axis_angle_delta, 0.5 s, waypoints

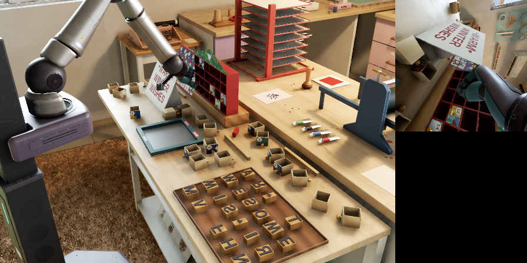R 683 54 130, 66 -20 -72, 29 96 1, 0, tips 8 45 123, 18 47 124, 6 44 66, -10 42 59, -21 41 53. Base. Camera -339 -1151 788, 57 66 -49, 75 -66 -3

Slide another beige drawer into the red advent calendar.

position: -4.7 1.5 0.6; rotation: 0.39 0.92 0.05 10.5; gripper: 1.1; thumb: 0.7 -1.8 0.1; index: -0.3 1.9 0.2; middle: 0.0 -0.1 0.8; ring: 0.0 -0.3 0.5; little: 0.0 -0.1 0.5
base: 0.0 0.0 0.0
